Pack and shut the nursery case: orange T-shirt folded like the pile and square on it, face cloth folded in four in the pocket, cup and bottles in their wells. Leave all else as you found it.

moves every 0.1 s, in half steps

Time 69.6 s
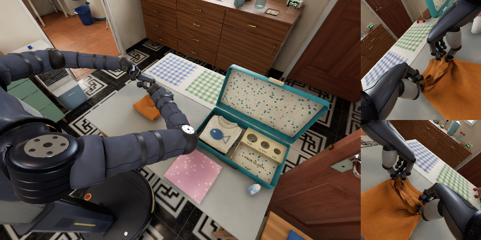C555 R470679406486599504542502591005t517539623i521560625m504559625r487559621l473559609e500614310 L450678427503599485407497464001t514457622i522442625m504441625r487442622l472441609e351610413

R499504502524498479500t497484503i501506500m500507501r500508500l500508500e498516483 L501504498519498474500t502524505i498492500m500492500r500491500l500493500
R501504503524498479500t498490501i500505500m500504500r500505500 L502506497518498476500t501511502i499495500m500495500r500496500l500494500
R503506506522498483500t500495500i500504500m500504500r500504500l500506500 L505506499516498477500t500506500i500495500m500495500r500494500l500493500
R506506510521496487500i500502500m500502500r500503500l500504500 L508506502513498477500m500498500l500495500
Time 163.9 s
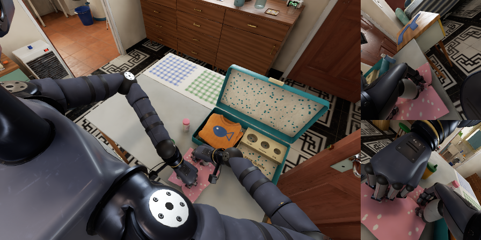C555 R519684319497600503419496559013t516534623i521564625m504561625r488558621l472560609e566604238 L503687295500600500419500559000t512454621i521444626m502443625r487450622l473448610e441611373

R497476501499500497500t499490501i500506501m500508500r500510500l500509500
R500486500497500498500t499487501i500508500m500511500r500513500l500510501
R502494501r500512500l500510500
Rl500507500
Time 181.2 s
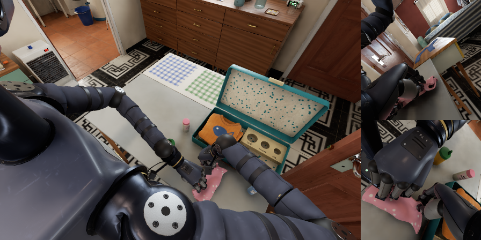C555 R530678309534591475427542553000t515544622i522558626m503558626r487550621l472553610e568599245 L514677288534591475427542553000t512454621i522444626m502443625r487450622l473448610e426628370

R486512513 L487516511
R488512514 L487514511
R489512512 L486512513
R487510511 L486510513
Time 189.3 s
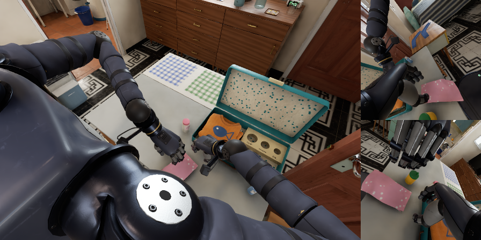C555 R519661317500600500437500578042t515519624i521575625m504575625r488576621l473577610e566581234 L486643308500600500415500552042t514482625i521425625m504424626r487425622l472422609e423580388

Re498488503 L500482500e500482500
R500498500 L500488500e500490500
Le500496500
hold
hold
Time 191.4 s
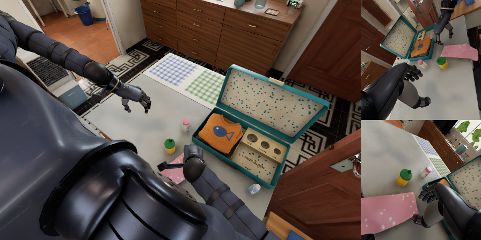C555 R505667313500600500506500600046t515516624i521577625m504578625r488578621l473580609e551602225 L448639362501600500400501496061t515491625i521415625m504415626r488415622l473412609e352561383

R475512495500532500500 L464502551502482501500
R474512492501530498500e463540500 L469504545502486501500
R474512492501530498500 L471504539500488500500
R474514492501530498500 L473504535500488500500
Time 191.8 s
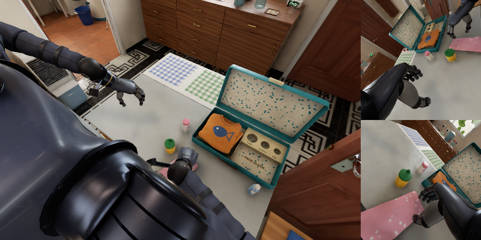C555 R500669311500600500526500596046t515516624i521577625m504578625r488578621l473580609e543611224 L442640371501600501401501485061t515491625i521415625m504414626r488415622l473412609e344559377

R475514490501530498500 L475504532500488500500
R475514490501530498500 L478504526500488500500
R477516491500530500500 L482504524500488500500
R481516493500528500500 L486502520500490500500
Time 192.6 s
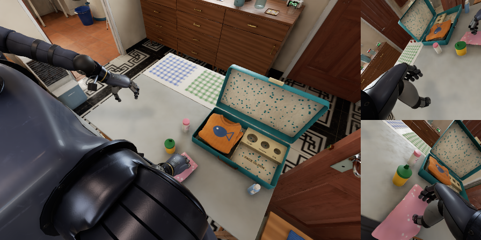C555 R491676308502600501565498576046t515516624i521577625m504578625r488578621l473580609e523624223 L434640381500600500405500470061t515491625i521415625m504414626r488415622l473412609e338558372

R489516496501520498500e471516506 L495500504500496500500
R491516495501520498500 L498500503500496500500
R495510497500514500500 L500500500500496500500
hold
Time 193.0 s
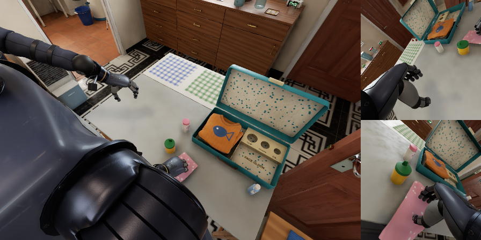C555 R489679307503600502575497566046t515516624i521577625m504578625r488578621l473580609e517627224 L433640381500600501406500467061t515491625i521415625m504414626r488415622l473412609e337558371

R500500500
hold
hold
hold
R497512501
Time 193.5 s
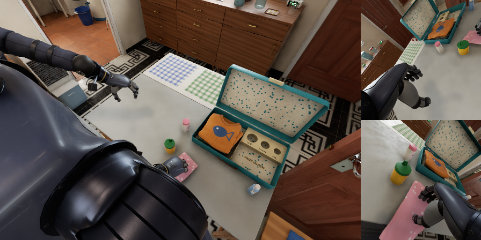C555 R489680307502600502575497566046t515516624i521577625m504578625r488578621l473580609e517627224 L433640381500600500406500467061t515491625i521415625m504414626r488415622l473412609e337558371

R497522501
R497524498
R497522498
R497520498499500502500
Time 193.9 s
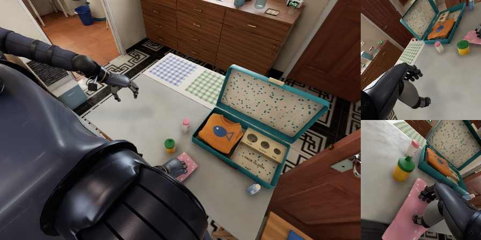C555 R488685307502600502575497566046t515516624i521577625m504578625r488578621l473580609e516627224 L433640381500600501406500467061t515491625i521415625m504414626r488415622l473412609e337558371

R498516499
R501512498
R500510500
Rt501499500i500501500
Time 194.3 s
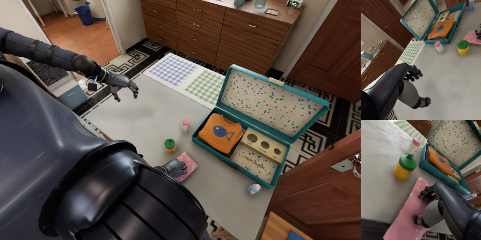C555 R488686307502600501575498566046t514516624i521577625m504578625r488578621l473580609e515627224 L433640381500600501406500467061t515491625i521415625m504414626r488415622l473412609e337558371

hold
Ri500501501
Rt502499501
Rr500497500l500497500
R501508498t502510499i500495499m500497499r500494500l500494500
R502510501501498498500t502520496i500490498m500494499r500494500 L499500502
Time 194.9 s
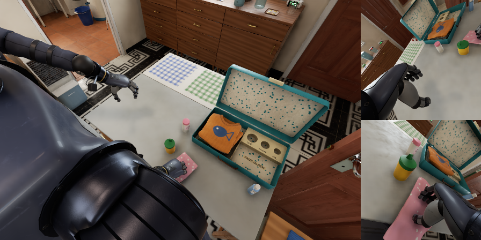C555 R488686307502600501575498566042t514519624i521575625m504577625r488574621l473576609e515627224 L433640381500600501406500467061t515491625i521415625m504414626r488415622l473412609e337558371

Rt503532491i500483496m500491498l500496500
R504508500t504534488i500481495m500489498r500496500l500497500 L502500501
R504506500t503521492m500491498r500495500l500495500
Rt501507499i500491499m500493500r500494500l500493500
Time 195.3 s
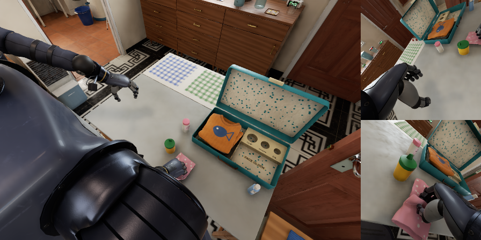C555 R489687308503600502575497567007t517544618i521564623m504567623r488568621l472571609e515627224 L433641381500600501406500467061t515491625i521415625m504414626r488415622l473412609e337558371

R503504499501502498500t500502501i500493500m500496501r500495500l500494500
R504504500t499500501i499494500r500495500l500495500
Rt499499501m500497500r500495500l500495500
R504506500t499498501i500497499r500496500
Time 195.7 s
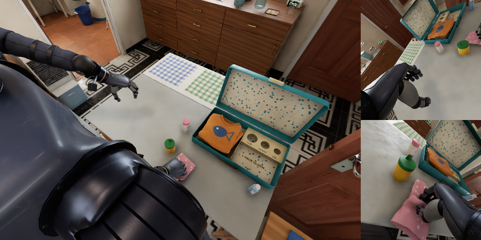C555 R489687308503600503575495566007t517540620i520562624m504564624r488562621l472563609e515627224 L433640381500600501406500467061t515491625i521415625m504414626r488415622l473412609e337558371

R504506500500500500500t499497502i500498500m500498501r500497500
R504508500t499499501i500497499
R504508500501500498500t500508498i500494499m500497500l500499500
R504508500t501516494i500490497m500495498r500498500
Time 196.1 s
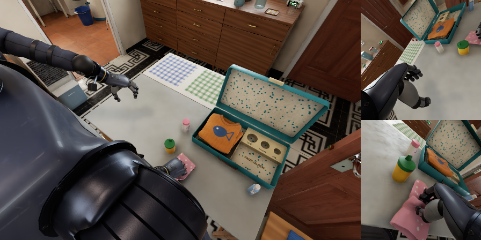C555 R490687309504600504575494566006t516539622i521560624m504562624r488560621l472562609e515627224 L433640381500600501406500467061t515491625i521415625m504414626r488415622l473412609e337558371

R504508500t502523489i499486495m501493497l500498500
R506508501t503526487i499484494m501492497r500498500
R506508501499500497500t503528486i499482493m501492497
R506508501t503528485m500492497r500498500l500499500
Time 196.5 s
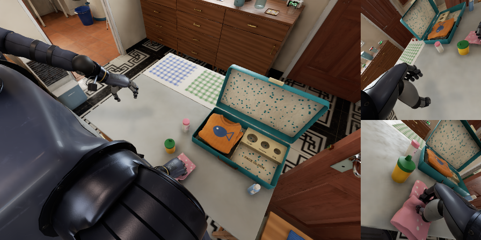C555 R490687309505600504575493566004t516541621i520560624m505560624r488558622l472560609e515627224 L433640381500600501406500467061t515491625i521415625m504414626r488415622l473412609e337558371

R505508503t503529485i500481493m500491497r500498500l500498500
R507508504500500500500i500480492
R507506504t504529484m501490497r500498500l500498500
R508506502501500498500t503530483i499479491r500498500
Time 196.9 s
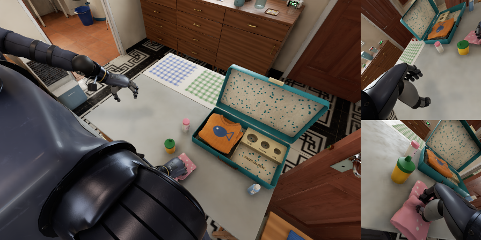C555 R491687310505600505575493566003t517541622i520560625m504559624r488556622l472558609e516627225 L433640381500600501406500467061t515491625i521415625m504414626r488415622l473412609e337558371

Rm500490496l500499500
Rm500490496l500499500
Rr500499500
R504506500
R504504500
R504492500497500501500e509498505
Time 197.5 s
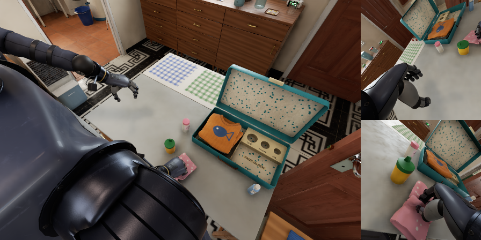C555 R491686310506600505575492566003t516541622i520560625m504559625r488555622l472557609e516627225 L433640381500600501406500467061t515491625i521415625m504414626r488415622l473412609e337558371

R506480501i500478491e513496505
R507470504499500502500t504531483r500499500
R506466506499500502500m500489495l501499500
R509464505499500502500i493480492r500498500
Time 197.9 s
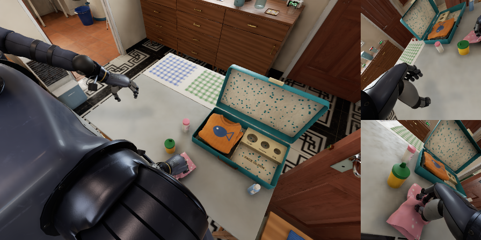C555 R492680311505600504575494566001t520541622i529557625m504558625r488554622l472556609e518627225 L433640381500600501406500467061t515491625i521415625m504414626r488415622l473412609e337558371

R510464506498500503500t501532482i491481492m501489495l500498500
R513462505496498502500m501489495
R517458503496498502500t502532482i494478490r500499500
R523456500496498502500i500476490
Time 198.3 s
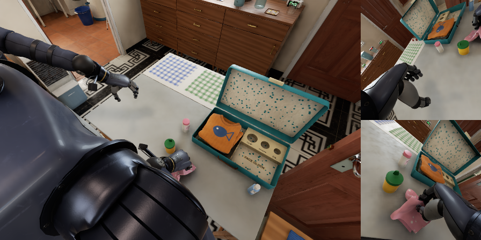C555 R496671311503600502574497567001t518543622i523560626m503557625r488553622l472554609e520626226 L433640381500600500406500467061t515491625i521415625m504414626r488415622l473412609e337558371

R527458497498496503500e532486500
R532462497498496503500r500499500l500499500e537482500
R533468498495496504500
R537474496495496504500m502490496
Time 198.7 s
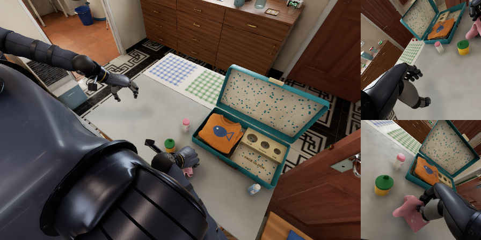C555 R502663311500600499572501569001t516543622i518560626m502557624r488552622l472554609e527622225 L433640381500600501406500467061t515491625i521415625m504414626r488415622l473412609e337558371

R538478494495494504500
R542480492494494506500
R545482489494494506500t504532482i502475489
R548486489494494506500
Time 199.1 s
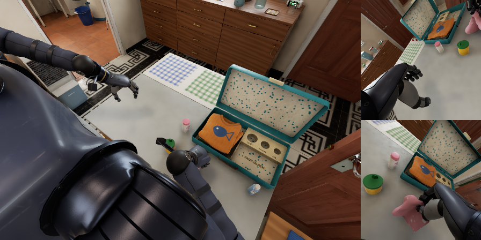C555 R511659308496600495569506572000t517543622i520560626m503556625r488552622l472553609e536616223 L433640381500600501406500467061t515491625i521415625m504414626r488415622l473412609e337558371

R552486486495494504500m502490495
R555486485495494504500m501489495r500499500
R557488485494494506500m501489495l500499500e549438480
R560492484494494506500
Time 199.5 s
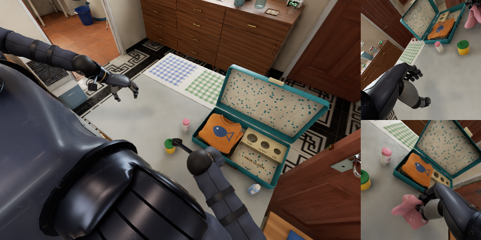C555 R523657305493599491565512575000t518543622i521560626m503556625r488551622l472553609e545605218 L433640381500600501406500467061t515491625i521415625m504414626r488415622l473412609e337558371

R558494483495494504500i499474489
R537496489
hold
Rt503533481m501489495
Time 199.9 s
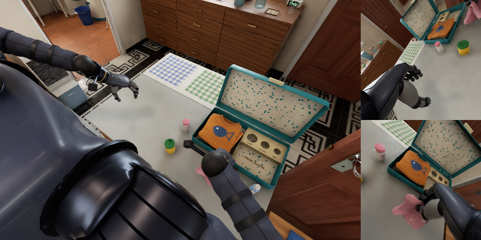C555 R530656303491599489563514576000t518543622i520560626m503556625r488551622l472553609e551596215 L433640381500600501406500467061t515491625i521415625m504414626r488415622l473412609e337558371

hold
hold
Rr500499500
Ri500473489l501499500
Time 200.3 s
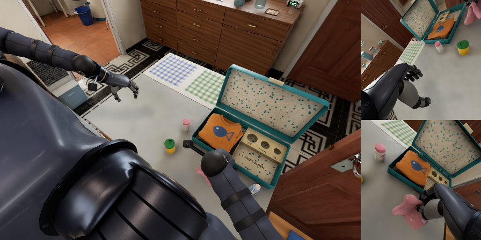C555 R530656303491599489563514576000t518543623i520560626m503556625r488550622l472552609e550596215 L433640381500600500406500467061t515491625i521415625m504414626r488415622l473412609e337558371

hold
hold
Rt503534481i500473488m502488495
hold
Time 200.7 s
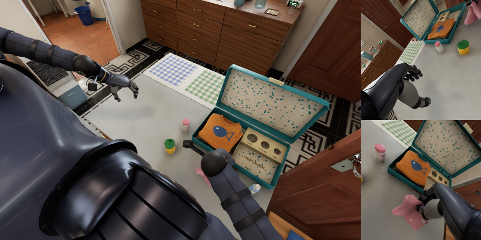C555 R529656303491599489563514576000t518543623i520560627m503555626r488550622l473552609e550596215 L433640381500600501406500467061t515491625i521415625m504414626r488415622l473412609e337558371

R500500500499500502500t503534480r500499500
Rt503535480l500499500
hold
hold
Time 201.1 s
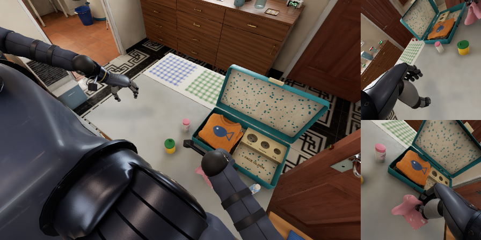C555 R529656303491599489563515576000t518543623i520560627m503556626r488549622l473551609e551596215 L433640381500600501406500467061t515491625i521415625m504414626r488415622l473412609e337558371

hold
hold
R526502487497498501500
R550504473494496503500
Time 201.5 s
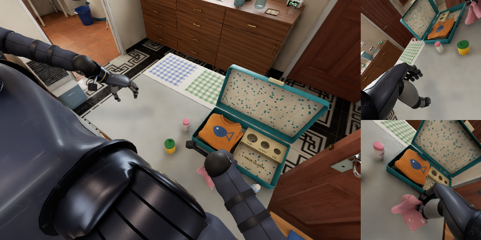C555 R533656302491599487562516577000t518543623i520560627m503556626r488549622l473551609e551594214 L433641381500600500406500467061t515491625i521415625m504414626r488415622l473412609e337558371

R562506473492496507500
R559508481493496508500
R553508492494496506500
R545506498493496505500
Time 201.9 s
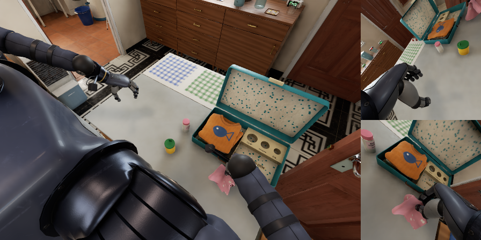C555 R545658298486597481559523578000t518543623i520560627m503555626r488549622l473551609e556583212 L433640381500600501406500467061t515491625i521415625m504414626r488415622l473412609e337558371

R540508507493496505500
R538510515493498505500
R536512521493500505500m501488494
R534514524493500505500
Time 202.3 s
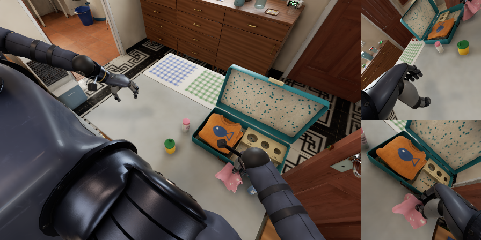C555 R553660301483595476557530577000t518543623i520560627m503555626r488549622l473551609e557585215 L433640381500600501406500467061t515491625i521415625m504414626r488415622l473412609e337558371

R532514525493500505500
R529514526493500505500t503535479
R527512525495500504500
R524512523
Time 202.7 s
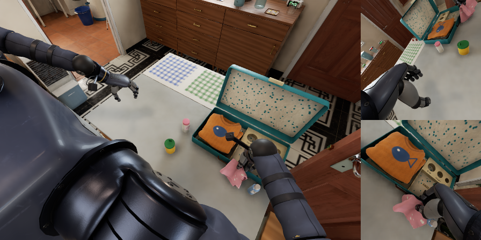C555 R559663307479594472555535575000t518543623i520560627m502555626r488549622l473551609e557591222 L433640381500600501406500467061t515491625i521415625m504414626r488415622l473412609e337558371

R521512524499500502500
R521512524497500501500
R519512523
R517514522
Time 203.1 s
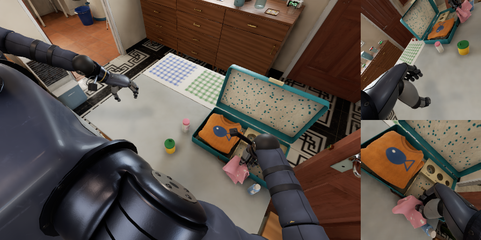C555 R563666311478593470555537575000t518543623i520560627m502555626r488549622l473551609e556595228 L433640381500600501406500467061t515491625i521415625m504414626r488415622l473412609e337558371

R518516520497500501500
R518516520
R518516520
R519514518
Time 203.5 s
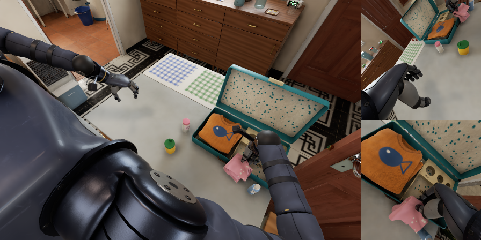C555 R567670316478593469555538575000t518543623i520560627m502555626r488549622l473551609e556599233 L433640381500600501406500467061t515491625i521415625m504414626r488415622l473412609e337558371

R521514516
R520516514503500499500
R518516513
R518516513
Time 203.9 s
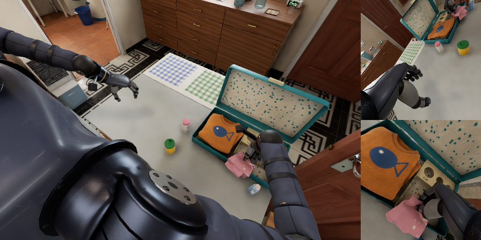C555 R571673319478593470555537575000t518543623i520560627m502555626r488549622l473551609e555601237 L433640381500600501406500467061t515491625i521415625m504414626r488415622l473412609e337558371

R518514513
R520514514501500498500
R520514514502500497500
R521516512505500496500
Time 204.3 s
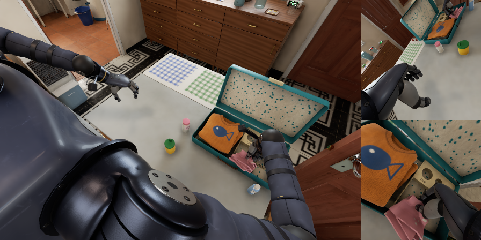C555 R576676322479593471555535575000t518543623i520560627m502555626r488549622l473551609e555603241 L433641381500600501406500467061t515491625i521415625m504414626r488415622l473412609e337558371

R519516511505502496500
R516516512505502496500
R514514512505500496500
R512512511506500497500
